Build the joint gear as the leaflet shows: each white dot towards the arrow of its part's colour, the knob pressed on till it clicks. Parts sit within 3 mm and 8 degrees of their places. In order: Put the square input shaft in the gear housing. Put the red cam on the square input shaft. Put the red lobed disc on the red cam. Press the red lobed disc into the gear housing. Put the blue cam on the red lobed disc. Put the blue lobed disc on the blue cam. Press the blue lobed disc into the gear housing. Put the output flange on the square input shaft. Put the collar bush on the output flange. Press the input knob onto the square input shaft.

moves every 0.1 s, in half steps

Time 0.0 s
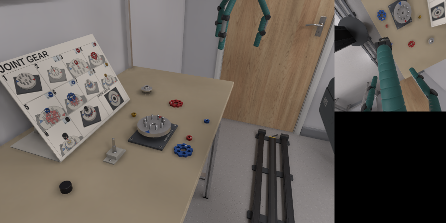C530 R548540423496600507401495512128e592442383

R500500500500500500460
R485506493500504500460
R465516483500508500460
R436530471497518500460
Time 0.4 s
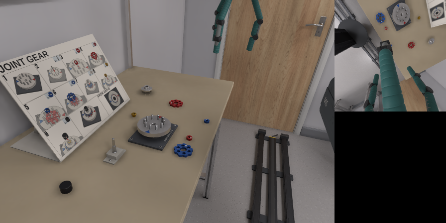C530 R543542421496600506402495517110e590443383

R414540462497528500460
R402546458497536500460
R397548454497540500460
R398546452496544502460
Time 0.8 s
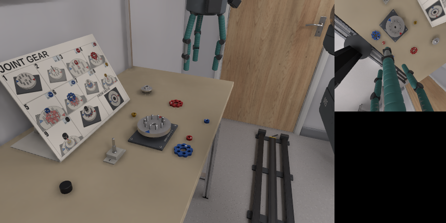C530 R521552411498600505410496544074e571447386

R398546455496548502460
R398546455496550502460
R398546455496552502500
R398548455498552503500
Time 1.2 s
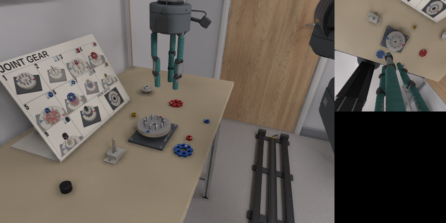C530 R499563401499600502434498575038e549454385

R398548455499550502500
R398546455497546500500
R398546455497544500500e415558480
R403556459499540502500e420566479
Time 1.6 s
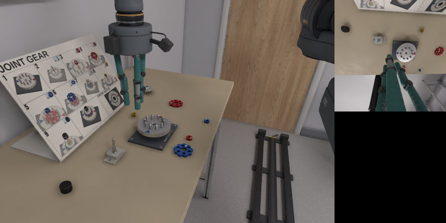C530 R477574391501600500464500593030e527466381

R416566466500534503500
R440566477500524503500
R469560489500514503500
R490538500499506504500
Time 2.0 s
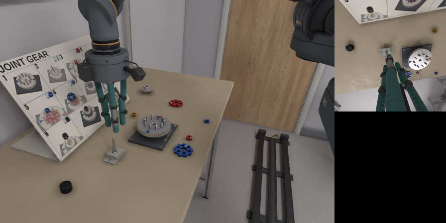C530 R466588386502600500479500598030e514480378

R500514503
hold
hold
R496504499
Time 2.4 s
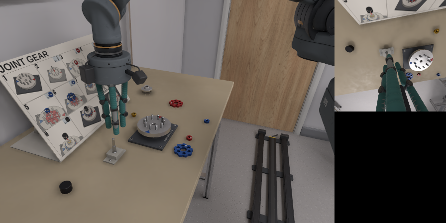C530 R466588386500600500479500598030e514480378

R489522494
R484542488500502500500
R487554490
R494554498
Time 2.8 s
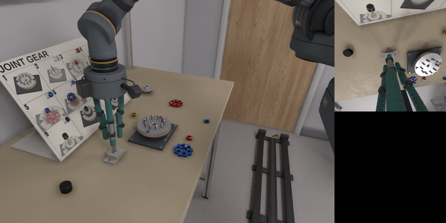C530 R463598384501600500480500598030e510486377

R499532502
hold
hold
R500498500500500500470
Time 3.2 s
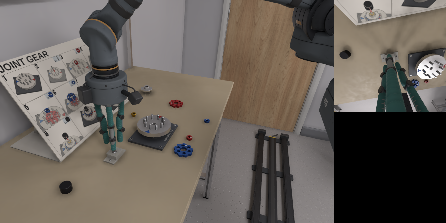C530 R463600384500600500480500598030e509489377

R500500500
hold
hold
hold
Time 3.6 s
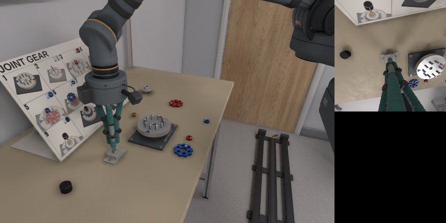C530 R463600384500600500480500598007e509489377

hold
hold
hold
hold
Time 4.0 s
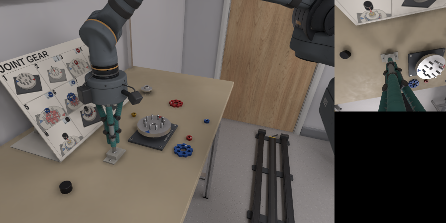C530 R463600384500600500480500598006e509489377

hold
hold
hold
R500472500
R502444501
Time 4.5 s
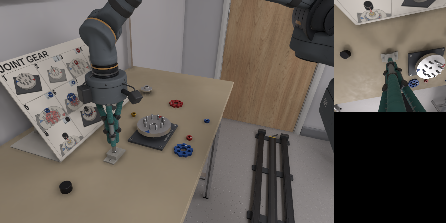C530 R463598385500600500480500598005e509488377

R510424510
R523420523
R550442550
R573470576501500498500
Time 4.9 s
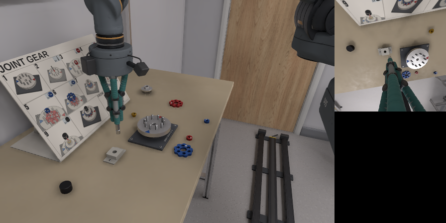C530 R469583390500600500480500598005e517476380

R582488588
R583496586e562484555
R574510574
R559524561
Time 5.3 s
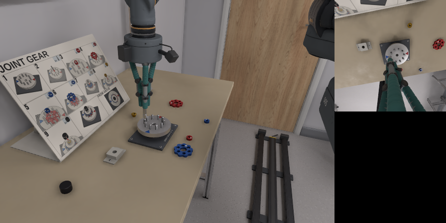C530 R487582408499600500480500598005e530472392

R533538536
R511544511
R500528500
hold
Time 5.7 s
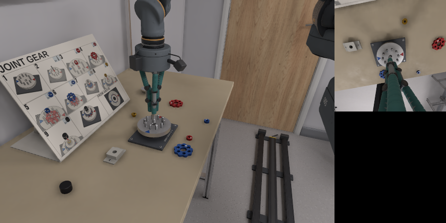C530 R491590413500600500480500598005e531475396

hold
R500500500
hold
R500504503500502500500
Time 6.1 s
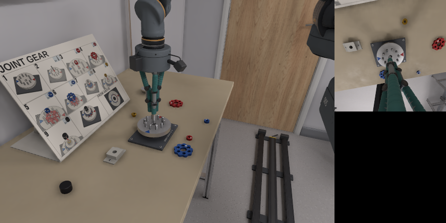C530 R491590413500600500480500598005e531475396

R505506504
R506506505
hold
R500502500
